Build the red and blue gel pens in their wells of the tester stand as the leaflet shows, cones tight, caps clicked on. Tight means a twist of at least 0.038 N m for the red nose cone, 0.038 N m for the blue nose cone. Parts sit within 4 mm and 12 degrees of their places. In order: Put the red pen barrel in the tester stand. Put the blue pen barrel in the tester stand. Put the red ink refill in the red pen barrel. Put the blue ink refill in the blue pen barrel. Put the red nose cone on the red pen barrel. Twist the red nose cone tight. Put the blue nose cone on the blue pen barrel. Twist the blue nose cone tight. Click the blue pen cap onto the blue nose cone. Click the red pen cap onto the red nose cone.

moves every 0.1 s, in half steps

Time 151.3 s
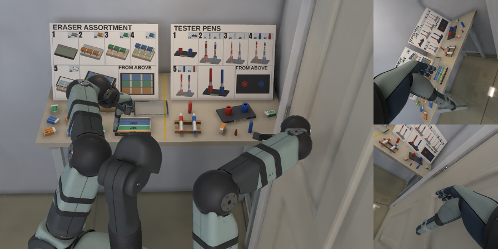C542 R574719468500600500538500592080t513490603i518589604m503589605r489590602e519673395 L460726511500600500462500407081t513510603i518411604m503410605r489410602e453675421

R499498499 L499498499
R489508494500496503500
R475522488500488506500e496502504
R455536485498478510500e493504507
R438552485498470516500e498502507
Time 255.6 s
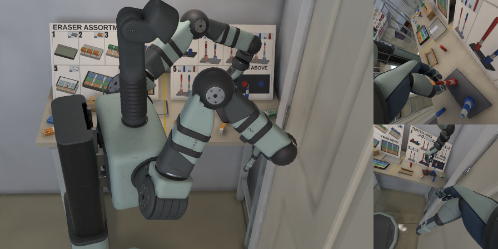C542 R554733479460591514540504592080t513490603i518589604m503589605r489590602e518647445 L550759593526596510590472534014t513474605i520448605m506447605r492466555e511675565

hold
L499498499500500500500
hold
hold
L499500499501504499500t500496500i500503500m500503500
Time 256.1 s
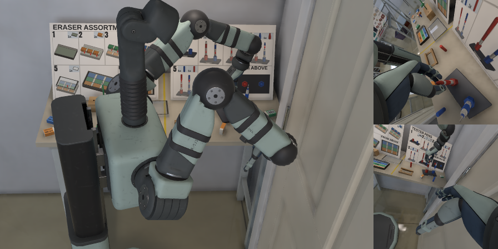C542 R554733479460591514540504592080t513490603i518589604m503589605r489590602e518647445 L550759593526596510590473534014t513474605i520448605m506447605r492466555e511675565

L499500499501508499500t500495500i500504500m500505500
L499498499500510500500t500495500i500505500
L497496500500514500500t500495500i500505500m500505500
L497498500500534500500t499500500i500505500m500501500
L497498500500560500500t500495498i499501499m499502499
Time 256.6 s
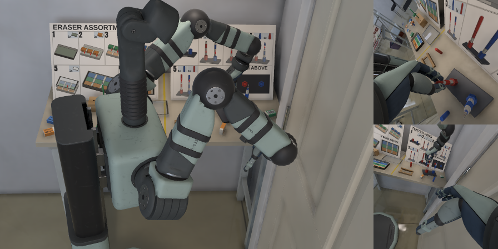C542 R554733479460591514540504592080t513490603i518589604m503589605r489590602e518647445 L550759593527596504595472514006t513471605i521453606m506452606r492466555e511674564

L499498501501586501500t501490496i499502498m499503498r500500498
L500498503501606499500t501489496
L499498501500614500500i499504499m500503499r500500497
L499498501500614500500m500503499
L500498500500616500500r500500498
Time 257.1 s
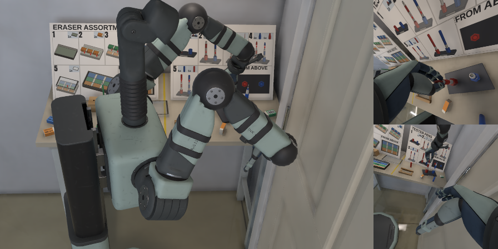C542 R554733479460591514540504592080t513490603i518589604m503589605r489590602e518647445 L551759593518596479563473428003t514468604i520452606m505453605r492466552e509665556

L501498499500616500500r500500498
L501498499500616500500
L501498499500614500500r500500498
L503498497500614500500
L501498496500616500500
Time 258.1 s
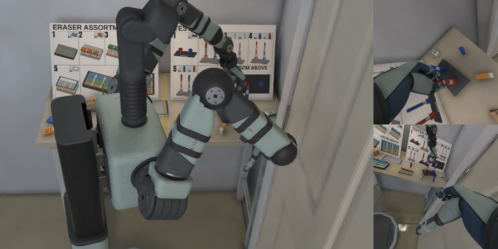C542 R554733479460591514540504591080t513490603i518589604m503589605r489590602e518647445 L551759593473596497405473487003t514468604i520452605m505453605r492465548e494659563

L499500493500616500500t499494498r500499501
L499498493500616500500t500493498i499504499m500502499
L496498493500616500500t500494498i500503499
L494498494500616500500t500493498
L494498494501616501500i499504499
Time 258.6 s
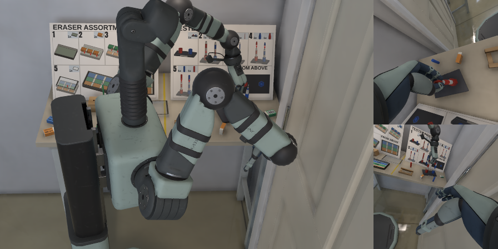C542 R554733479460591514540504591080t513490603i518589604m503589605r489590602e518647445 L550759592484596523444472578003t514468604i520452605m505453604r492464548e498665568

L496498496501616501500t500492498r500500499
L496498496500614500500
L494500497500614500500m500503499
L494500497500612500500i499505498
L496498499501596501500
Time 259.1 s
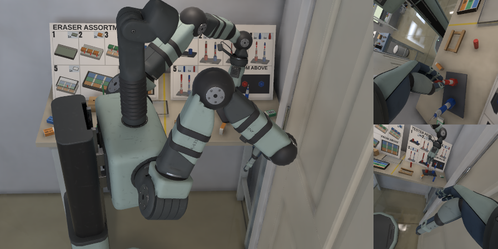C542 R554733479460591513540504592080t513490603i518589604m503589605r489590602e518647445 L550759593512596525540472587002t514468604i520453605m505453604r492464548e509673565

L497498500501574501500
L499498499500542500500
hold
hold
hold
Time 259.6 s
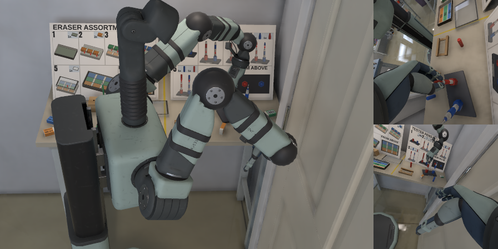C542 R554733479460591514540504592080t513490603i518589604m503589605r489590602e517647445 L550759593518596522561472574002t514468604i520453605m505453604r492464548e514675562

L497498497500496500500t500494498i499503499m500502500
L497498497500492500500t500498500i500501500m500501500
L497500497500490500500t500501500i500499500m500499500
L497500497500486500500
L500498497500468500500i500499500m500498500
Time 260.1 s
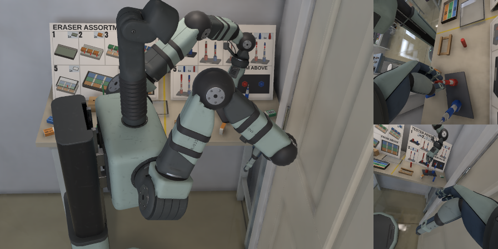C542 R554733479460591514540504592080t513490603i518589604m503589605r489590602e518647445 L550759593515596523553473580005t514470605i520451605m504453604r492464548e513675563

L500498497501444499500t500501500i500499500m500498500
L500500497501418499500t500503500i500497500m500496500
L500498497500400500500t500504500i500496500m500496500
L501496499500392500500r500500501
L503496500500390500500i500499500r500501504
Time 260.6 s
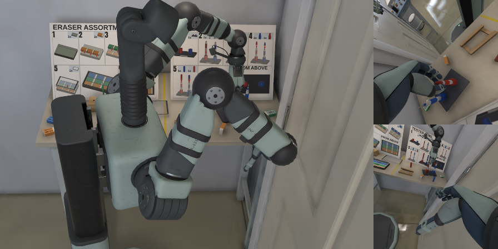C542 R554733479460591514540504592080t513490603i518589604m503589605r489590602e518647445 L550759593492596527475472593014t513473605i520447605m504448605r492464548e504670568

L501496499500390500500t499501500m501500501r500501504
L501496499501390499500r500501505e460470502
L500498500501390499500r500501504
L500500500501392499500
L501500501500392500500r500500502
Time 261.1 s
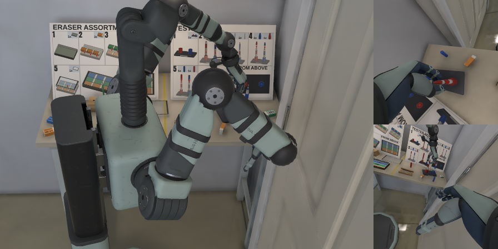C542 R554733479460591514540504592080t513490603i518589604m503589605r489590602e517647445 L551759593473596508408472527014t513474605i520447605m505448605r492466555e495662568

L501498501499392499500r500500501
L499496501501390499500
L497496500501390499500
L497498500500390500500
L497498500500390500500
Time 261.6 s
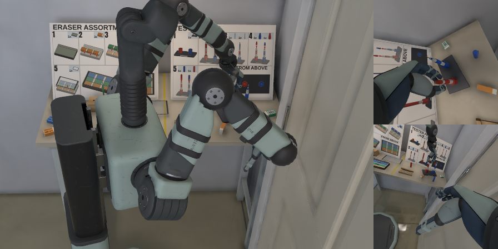C542 R554733479460591514540504592080t513490603i518589604m503589605r489590602e518647445 L551759593480596481429472435014t513474605i520447605m505448605r492466555e495658561

L497498500500390500500
L494500500500390500500
L494500500501390499500
L496498499501390499500
L497498497500390500500
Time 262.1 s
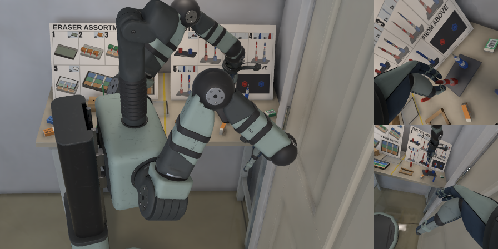C542 R554733479460591514540504592080t513490603i518589604m503589605r489590602e518647445 L551759593505596473518473406014t513474605i520447605m505448605r492466555e503660555

L494500497500390500500
L496500496500390500500
L496500496500394500500
L496500496501410499500
L496498496501430499500
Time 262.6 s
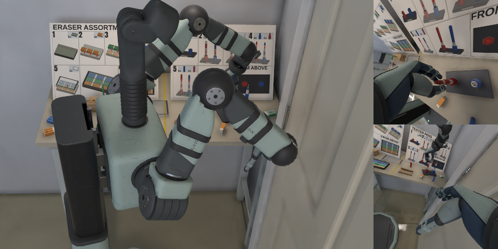C542 R554733479460591514540504591080t513490603i518589604m503589605r489590602e517647445 L551759593525596489586473458014t513474605i520447605m505448605r492466555e510668558

L497498497500460500500
hold
hold
L497498497500500500500
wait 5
L500498500500504500500t500495500i500504500m500504500
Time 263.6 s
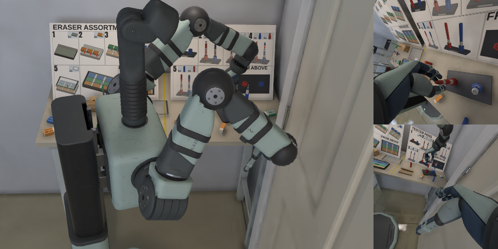C542 R554733479460591514540504592080t513490603i518589604m503589605r489590602e517647445 L550759593526596491591473468014t513474605i520447605m505448605r492466555e511669559

L501496501500508500500t500494500i500505500m500506500
L500498500500510500500t500494500i500505500m500506500
L500498500500514500500t500496500i500506500m500506500
L500498500500536500500t500496499i499502500m500502499
L500498500500560500500t501491497i499503499m500503498r500500499
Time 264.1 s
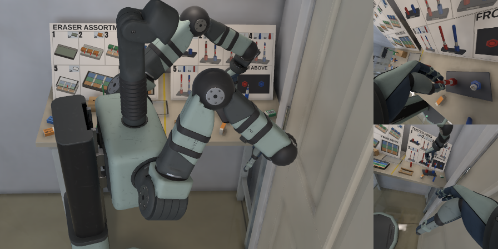C542 R554733479460591514540504592080t513490603i518589604m503589605r489590602e517647445 L551759593524596487585473454005t513471606i521453606m506454606r492466555e510668557

L500498500501586499500t501488496i499503498m499503497r500500497
L503498500499606499500t501490496
L503496500500614500500t500490497i498507498m500505498r500500498
L501496501500614500500r500500498
L501498499500616500500t499492498r500500498
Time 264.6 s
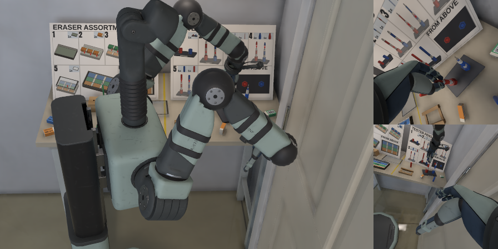C542 R554733479460591514540504592080t513490603i518589604m503589605r489590602e517647445 L551759593503596473513473405002t513468605i520452606m505454605r492466552e504660555

L501498499499616499500t499493498i499506498m500502500r500500498
L500498497499616499500r500499498
L500498497500616500500
L501498496501616499500
L501498496500616500500
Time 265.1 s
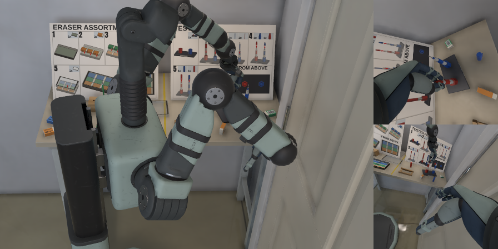C542 R554733479460591514540504592080t513490603i518589604m503589605r489590602e518647445 L551759593478596484422472444003t513469605i520452606m505455605r492465549e495658561

L499498496500616500500
L497500494500616500500
L497500494500616500500
L497498494500616500500
L497498494500616500500t499490497
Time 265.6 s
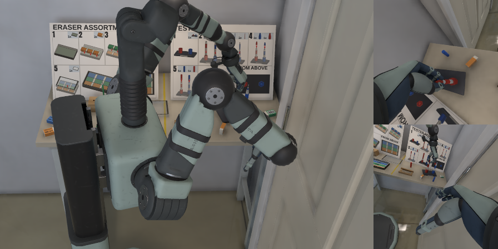C542 R554733479460591514540504591080t513490603i518589604m503589605r489590602e518647445 L551759593475596512414472542003t513469605i521452606m505455605r492465549e496663568

L496500493500616500500i498506498m500502499r500499499
L494500494500614500500t500489496i498507497
L493498496500614500500r500499498
L493498496500616500500
L494498497500616500500
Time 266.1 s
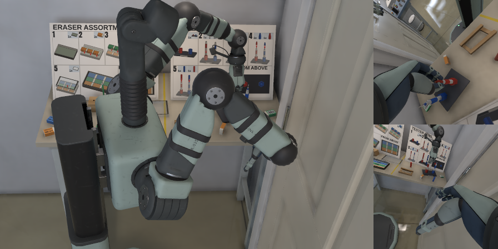C542 R554733479460591514540504591080t513490603i518589604m503589605r489590602e517647445 L551759593499596527497473596002t512468605i520452606m505456605r492464547e505671568

L494498497500614500500
L493498498501614499500
L494498500501616499500
L496498501501612501500
L497498500501596501500
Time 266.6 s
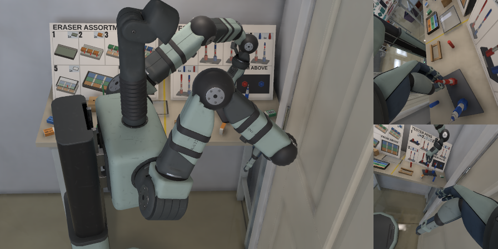C542 R554733479460591514540504591080t513490603i518589604m503589605r489590602e517647445 L551759593524596514583472549002t512468605i520452606m505456605r492464547e518677557

L497498500500574500500
L497498500500542500500t501491497i499506498m500500501
Lt501493498m500499501r500500501
hold
Li498507498r500501501
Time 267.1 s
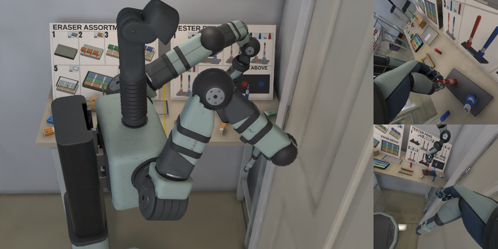C542 R554733479460591514540504592080t513490603i518589604m503589605r489590602e517647445 L551759593527596505595472517002t513468605i521452606m505456605r492464548e523680549

Lr500501501
Lt500494498i499505498m500499500
L496500499500496500500t500498499i500502499r500499500
L497500500500492500500t500501500i501500500
L497500500500490500500i500499500
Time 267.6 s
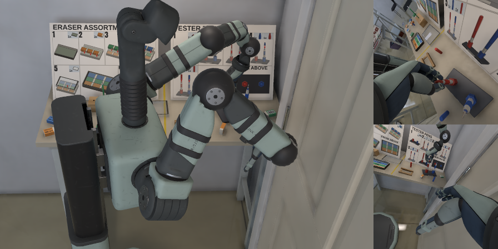C542 R554733479460591514540504592080t513490603i518589604m503589605r489590602e517647445 L551759593527596506594473520003t513469605i521451606m505456605r492464548e522680550

L497500500500488500500t500501500i500499500m500498501
L497498497500468500500i499499500
L499498496500442500500t500503500i500497500m500496501
L499500496500416497500t500505500i500494500m500491500r500501502
L499500496500396497500t500503499i499495499m500491499r500501504
